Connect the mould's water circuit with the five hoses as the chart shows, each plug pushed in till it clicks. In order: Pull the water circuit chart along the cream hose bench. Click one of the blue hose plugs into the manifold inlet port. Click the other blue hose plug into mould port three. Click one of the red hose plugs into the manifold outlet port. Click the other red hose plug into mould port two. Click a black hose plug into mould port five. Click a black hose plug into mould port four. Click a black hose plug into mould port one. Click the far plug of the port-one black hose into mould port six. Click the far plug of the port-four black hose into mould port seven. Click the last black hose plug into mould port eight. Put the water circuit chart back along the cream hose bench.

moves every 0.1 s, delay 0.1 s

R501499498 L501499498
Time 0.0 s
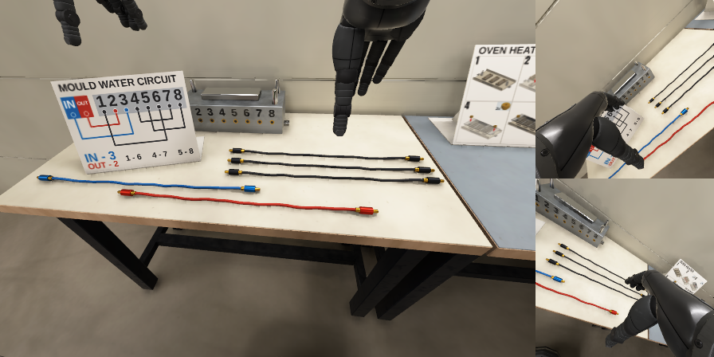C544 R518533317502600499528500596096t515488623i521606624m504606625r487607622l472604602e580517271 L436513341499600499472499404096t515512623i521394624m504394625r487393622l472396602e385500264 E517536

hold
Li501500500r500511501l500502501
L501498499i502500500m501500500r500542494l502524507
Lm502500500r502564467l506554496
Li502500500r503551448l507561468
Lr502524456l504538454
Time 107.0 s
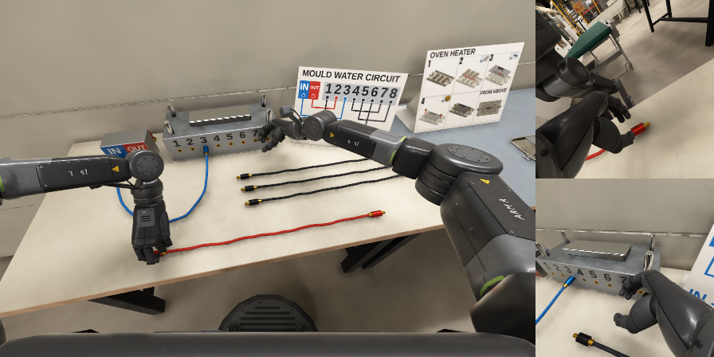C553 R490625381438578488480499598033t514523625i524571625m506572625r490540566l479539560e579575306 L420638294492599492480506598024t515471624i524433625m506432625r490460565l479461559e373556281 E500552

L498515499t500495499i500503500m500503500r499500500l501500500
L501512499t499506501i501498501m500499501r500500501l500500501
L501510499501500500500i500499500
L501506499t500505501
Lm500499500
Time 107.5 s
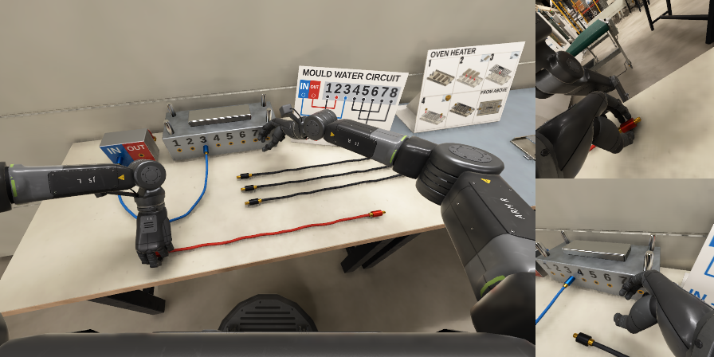C553 R490625381438578488480499598033t514523625i524571625m506572625r490540566l479539560e579575306 L419645294492599493480506598022t515471624i524434626m506434625r490460566l479461560e373559282 E500552

Lt500497501i500505500m500505500
hold
Li500505500m500505500
Lt500495500i500505500m500505500
Lt501485495i499507497m499507496r500500499l500500499
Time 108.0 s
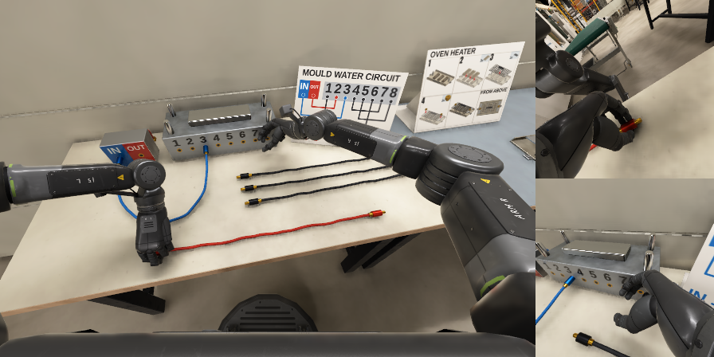C553 R490625381438578488480499598033t514523625i524571625m506572625r490540566l479539560e578575306 L419645295492599493480505598016t515469625i524438626m507438626r490460566l479461560e373559282 E500552

Lt503470487i498514494m499514493r500500497l501500497
Lt504464482i497516493m499516491
L500501497t504466484r500500497
L500498497t504464482i497517493m499517492r500500497l501500497
L500494497i498518493
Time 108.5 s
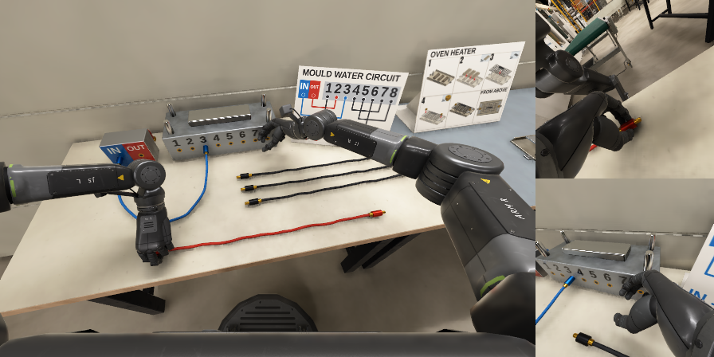C553 R490625381438578488480499598033t514523625i524571625m506572625r490540566l479539560e579575306 L419645295492599493480505598012t516467624i523439625m507440625r490460563l479461557e373559281 E500552

L501488498t504467483i498517493m498516492r500500497
L502483499t503469485i498516494m498515492r500500497l500500498
L503479500t503471487i498515494m498514493l500500498
L504476500t503472487r500499498
L504480500t503472488i498514495l500499498
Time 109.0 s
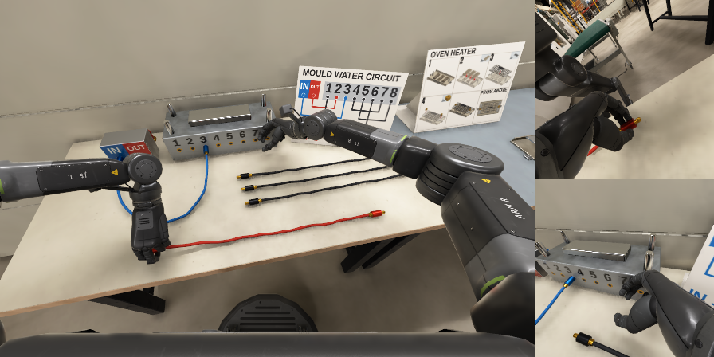C553 R490625381438578488480499598033t514523625i524571625m506572625r490540566l479539560e579575306 L420638294492599493480505598012t516467624i524439625m505439625r491460559l479461553e372557280 E500552

L502489500m500513494r499499499
L501496499t502472488r499499499
Lr499499499l500499499
hold
R500499499 L501499500
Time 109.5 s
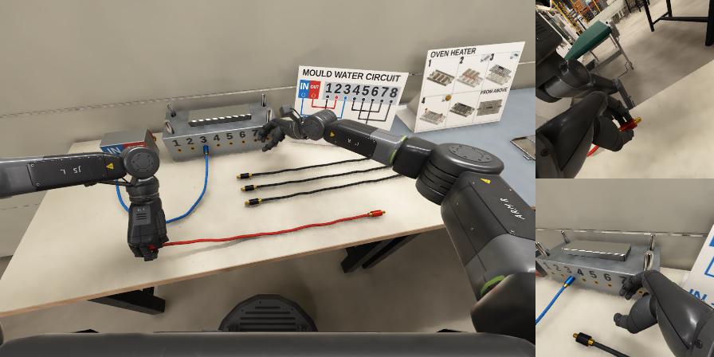C553 R490625381438578488480499598033t514523625i524571625m506572625r490540566l479539560e579575306 L420634294492599493480506598013t515467624i524439625m505439625r490459557l479459551e372555280 E500552

R493498497502499499500 L499499503501503499500r500499499l500499500
R482498495505497498500 L497499507501506499500
R466498492508494496500 L493499513503510498500
R453498490511493495500 L489499518504514497500
R444497488514492494500 L486498522505516497500
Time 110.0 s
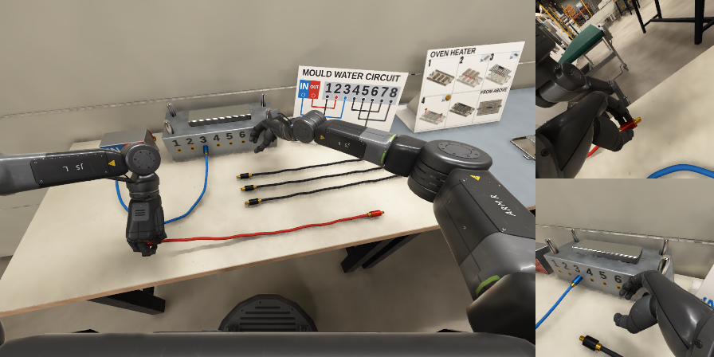C553 R481625379442581491475493596033t514523625i524571625m506572625r490540566l479539560e575575307 L418634299494600496490503599013t515467624i524439625m505439625r490458556l478458551e372555281 E500552

R441497487515491494500 L486498523505517497500
R441497487515491494500 L486498523506518497500
R442498486514491494500 L486498523506518497500
R445499487514492494500 L486498524506518497500e503493504
R451499489513493494500 L486498525505518497500e503493504
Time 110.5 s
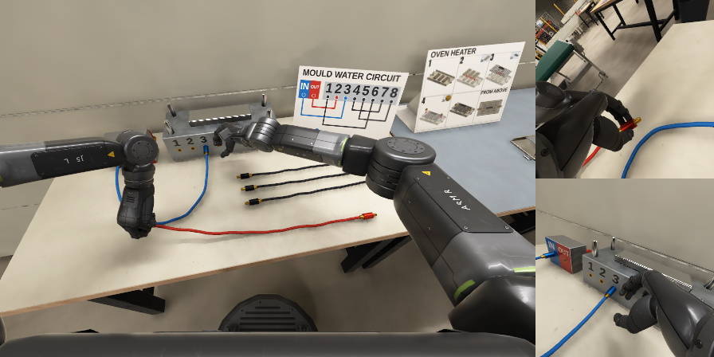C553 R451625374451587504458473587033t514523625i524571625m506572625r490540566l479539560e555576311 L411634311500600506520494598013t515467624i524439625m505439625r490458556l478458551e373553282 E500552

R464499492509495496500 L487498525505518497500
R478498495506496498500 L487499524505518496500
R491498498 L487498524506518496500
L487498524506518497500
L487498524506518497500
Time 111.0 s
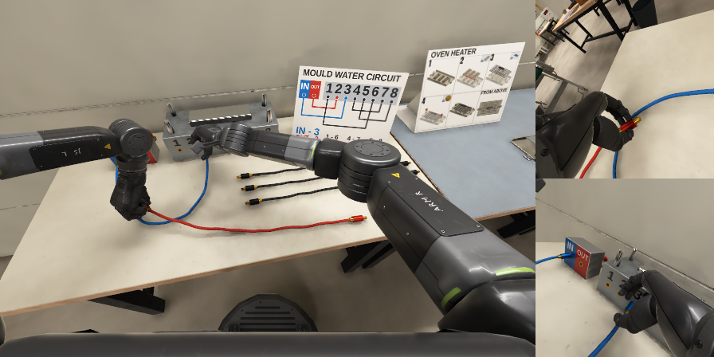C553 R438625371456589511451466580033t514523625i524571625m506572625r490540566l479539560e541577310 L404634325510599513549483585012t515467624i524439625m505439625r490458556l478458551e374551283 E500552

L486498525506518497500
L486498525506518497500
L486498525505518497500
L486499524505518497500
L486499525506518496500
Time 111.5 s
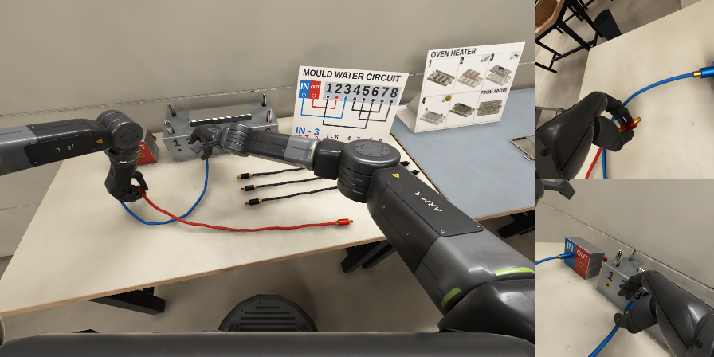C553 R438625371455589511451466580033t514523625i524571625m506572625r490540566l479539560e541577310 L397634338521596517572473564012t515467624i524439625m505439625r490458556l478458551e374551282 E500552

L485499525506518496500
L485498524506518497500
L485498524506518497500
L486498524505517497500
L489499524504514497500
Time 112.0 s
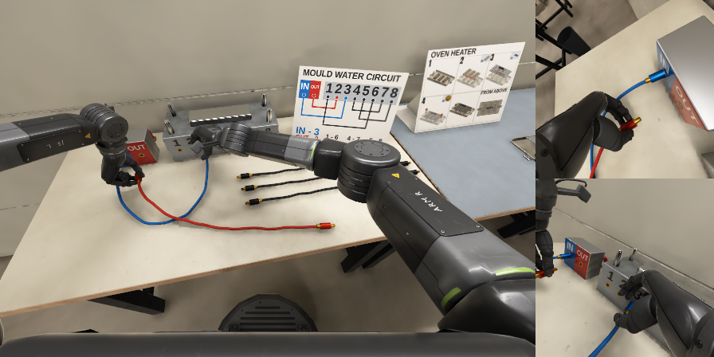C553 R438625371455589511451466580033t514523625i524571625m506572625r490540566l479539560e541577310 L390634351533593518586463536012t515467624i524439625m505439625r490458556l478458551e373551281 E500552

L492500524504512498500
L494502523503509499500
L496502522503506499500
L497501516502503499500e509501510
L498500510501502500500t501473488i497515494r500499500
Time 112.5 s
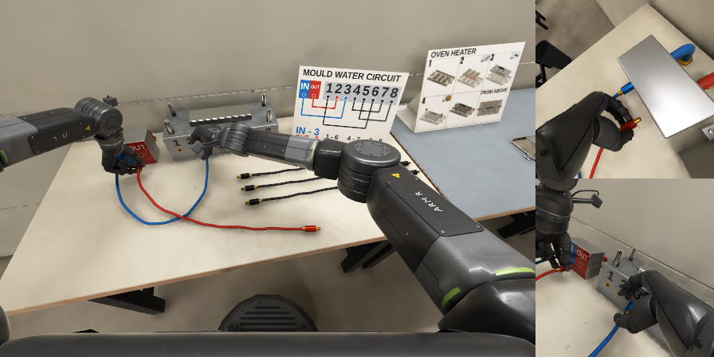C553 R438625371455589511451466580033t514523625i524571625m506572625r490540566l479539560e541577310 L386635363539591517589458519012t515467624i524439625m505439625r490458556l478458551e376554285 E500552

R501499498
L501499500
hold
Lt502472488i499516494m500514493
hold
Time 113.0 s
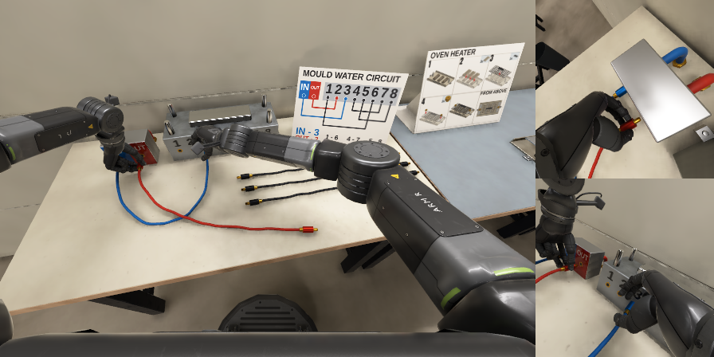C553 R438625371455589511451466580033t514523625i524571625m506572625r490540566l479539560e541577310 L386636365539591516589458518012t515467624i522439625m505439625r490457556l478458551e378554287 E500552

hold
hold
R502498499
hold
hold
Lt502473489i497514495m499513494
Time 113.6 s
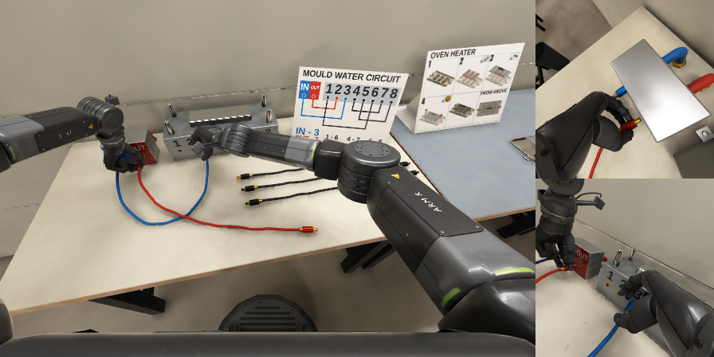C553 R438625371455589511451466580033t514523625i524571625m506572625r490540566l479539560e541577310 L386636365539591517589458518012t515467624i524440625m506439625r490457556l478458551e378554287 E500552

hold
hold
hold
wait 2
L500498502
L500498505
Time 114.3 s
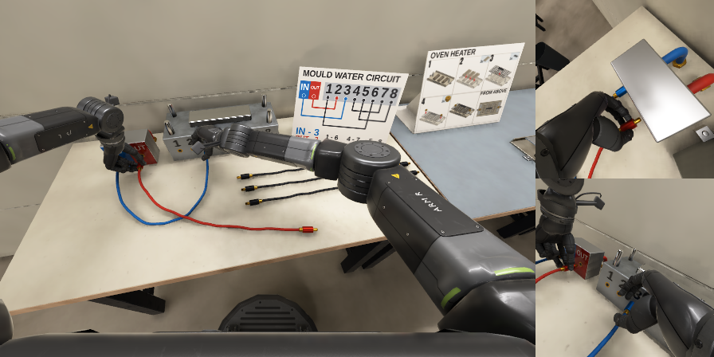C553 R438625371455589511451466580033t514523625i524571625m506572625r490540566l479539560e541577310 L386636365539591517589458518013t515467624i523439625m505439625r490457556l478458551e378554287 E500552

L500498507
L500498506
L499498505
L499498504
L500498503
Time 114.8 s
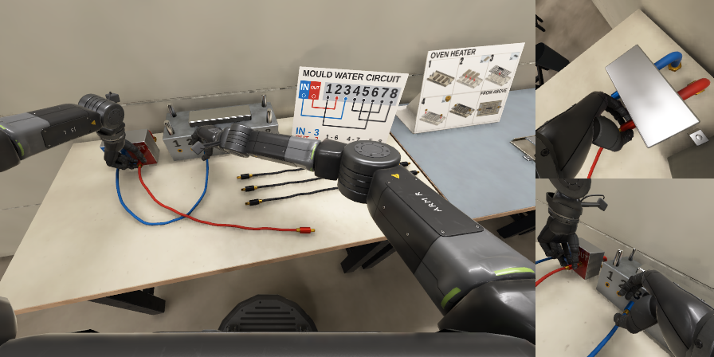C553 R438625371455589511451466580033t514523625i524571625m506572625r490540566l479539560e541577310 L385636369539591516589458518013t515467624i523440625m505439625r490457556l478458551e380555289 E500552

L500498503
hold
L501498501
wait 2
L501497501
L501497502
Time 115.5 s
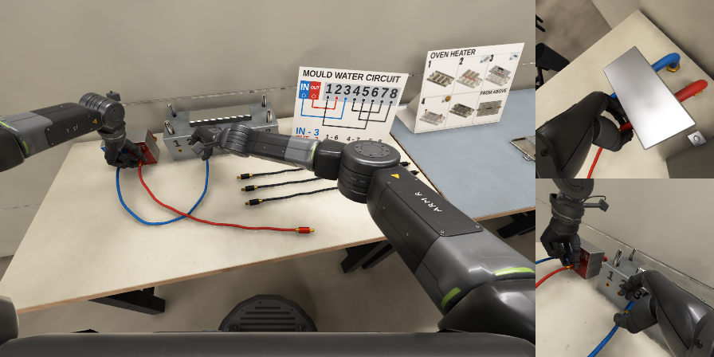C553 R438625371455589511451466580033t514523625i524571625m506572625r490540566l479539560e541577310 L385636370539591516589458518013t514467624i523440625m505439625r490457556l478458551e381555291 E500552

L500497503
L500498504
L500498504
L501497505
hold
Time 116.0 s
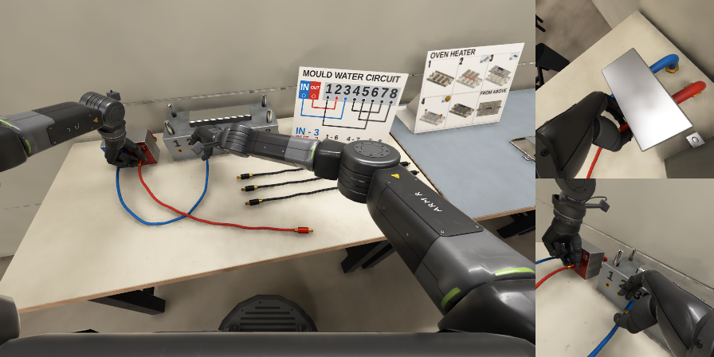C553 R438625371455589511451466580033t514523625i524571625m506572625r490540566l479539560e541577310 L384636371539591516589459518013t513467624i523440625m505439625r490457556l478458551e382555292 E500552

Lt505473489
L501497501
L502497500
hold
hold
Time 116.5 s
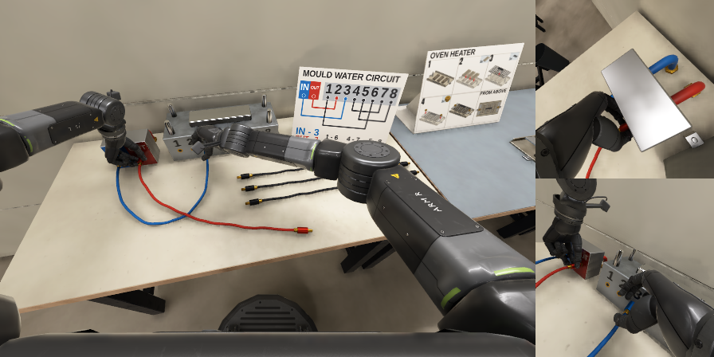C553 R438625372455589511451466580033t514523625i524571625m506572625r490540566l479539560e541577310 L384636371539591516589459518013t513467624i523440625m505439625r490457556l478458551e382555292 E500552

hold
L501498500t504479493i499511496m500510496
Lt501493498i500504499m500503499
Lt500501500i500499500m500499500
Lt500501500m500499500
Lt500501500i499498500m500498500
Lt500501500
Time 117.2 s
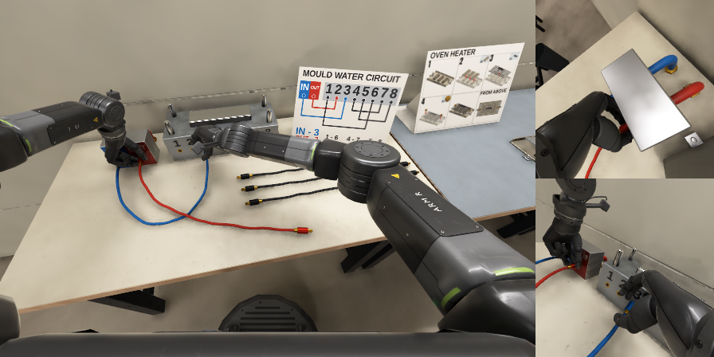C553 R438625371455589511451466580033t514523625i524571625m506572625r490540566l479539560e541577310 L384636371539591516589458518017t513469624i523438625m505438625r490457556l478458551e382555291 E500552

Lt500502500i500497500m500497500
L502498497499498501500t501504500i501496500m500496500r500501502l501502502
L503497494498495502500r500503504l501502503
L505497491496490504500m501498500r500502506l501502506
L505497488495486506500t501501500r500501503l500501505
L506498486493484507500r500500502l500501503
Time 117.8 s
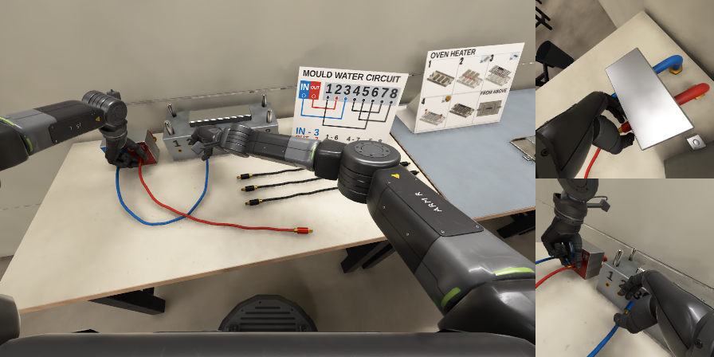C553 R438625371455589511451466580033t514523625i524571625m506572625r490540566l479539560e541577310 L385635369535592516589461525025t514473624i523433625m506433625r490460560l479460554e383555292 E500552

L506498486493485507500r500500502l500500502
L505498490495489504500l500500502
L503499494498494502500r500500502
L501499497499498501500r500500502
L501499498r500500502
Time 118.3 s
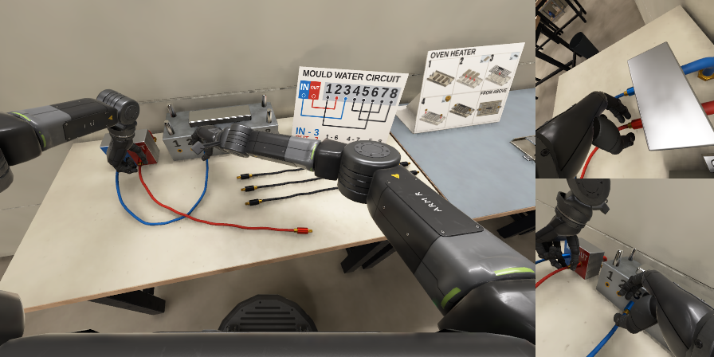C553 R438625371455589511451466580033t514523625i524571625m506572625r490540566l479539560e541577310 L386635364524596515584472547026t515474624i524433625m506433625r490460564l478461559e386554295 E500552

hold
Lt500498500i500503500m500503500
Lt500496500i500505500m500505500
Li500505500m500505500
Lt500496500i500505500m500506500
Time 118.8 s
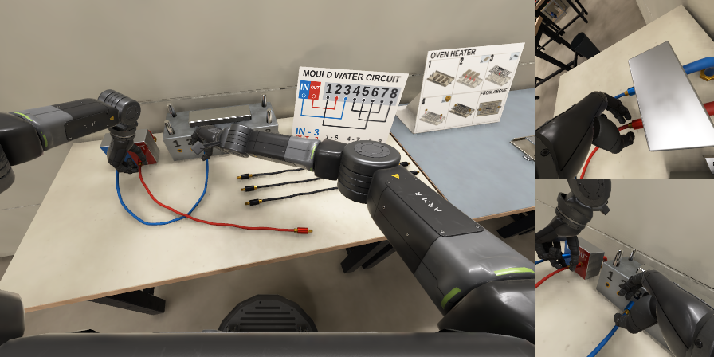C553 R438625371455589511451466580033t514523625i524571625m506572625r490540566l479539560e541577310 L386635364523596514584473547020t515471624i524437626m506436626r490460566l478461559e386554295 E500552

Lt500497500i500505500m500505500
Lt500497500i500505500m500506500
Lt500496501i500506500m500506500
Lt500496500i500506500m500506499
Lt500501500i500506500m500507499
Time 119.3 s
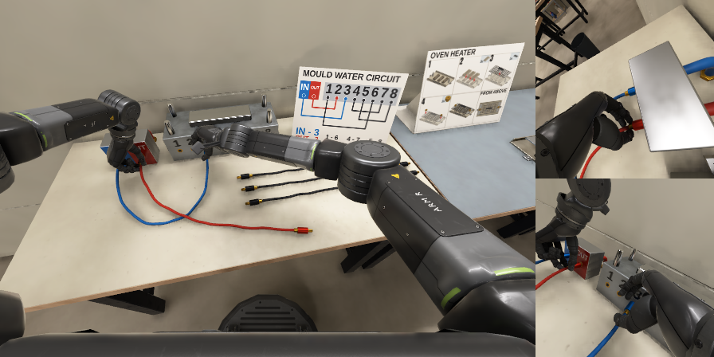C553 R438625371455589511451466580033t514523625i524571625m506572625r490540566l479539560e541577310 L386635364523596514584473547009t515467625i524444626m507442627r490460566l478461559e386554295 E500552

Lt500501499i500501499m500508498
Lt501489497i499506498m499506497
Lt503472490i497513494m498512493r500500498l501500498
Lt505459480i495519491m498518488r500500497
Lt506457477i494521489m498521487l501499497
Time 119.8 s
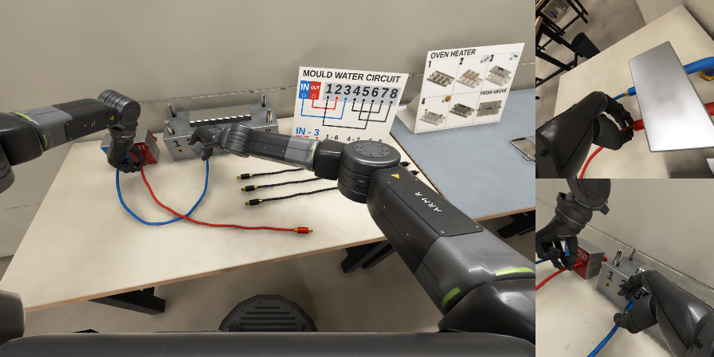C553 R438625371455589511451466580033t514523625i524571625m506572625r490540566l479539560e541577310 L386635364523596514584473547005t514466624i525447626m505445626r490460565l479461558e386554295 E500552

Lr500500497
L500499501r500500497l501500498
L500498503t506458477i494523489m498521487l500500498
L499498505r500500497l500500498
L499497508m498522487l500500498
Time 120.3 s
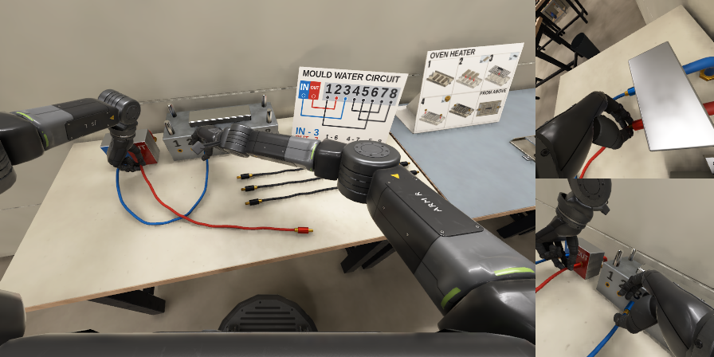C553 R438625372455589511451466580033t514523625i524571625m506572625r490540566l479539560e541577310 L386635365523596514584473547004t515464624i524446626m506445626r490460560l479460555e387554296 E500552

L498497509t507457476i494524488r500499497l500499498
L498497510501499500500t507457476l500499498
L498499509
L498500507m499523486r500499499l500499499
L499501507l500499499
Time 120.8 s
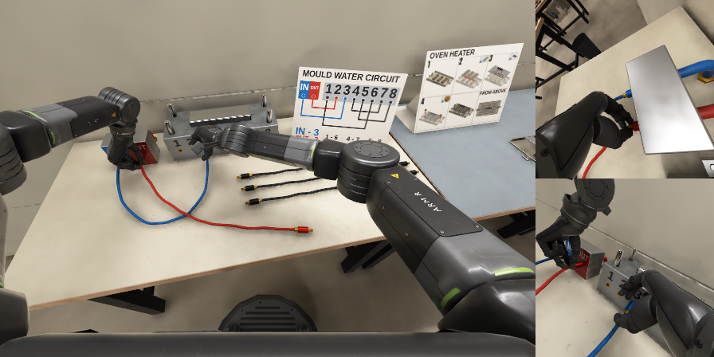C553 R438625372455589511451466580033t514523625i524571625m506572625r490540566l479539560e541577311 L385635367523596513584473548003t514464624i524447626m505445626r490459557l479459552e389555298 E500552

L500502508r499499499
L501503508r499499499
L502502508
L503501508
L503500508
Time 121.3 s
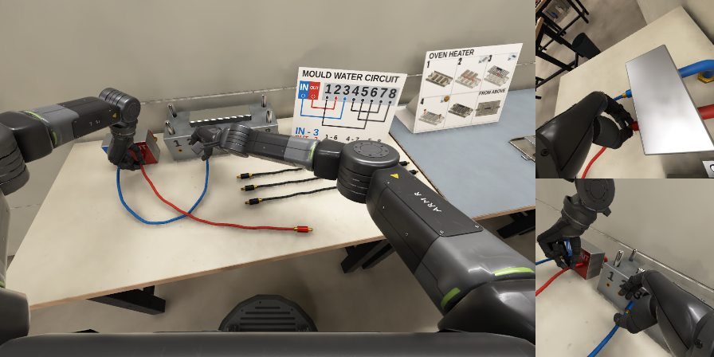C553 R438625372455589511451465580033t514523625i524571625m506572625r490540566l479539560e540577311 L385635367523596513584473548003t514464624i525447626m506445626r490458556l478458551e389556299 E500552

L502499508
hold
L501500507
L501501506
L502500502
L503500499
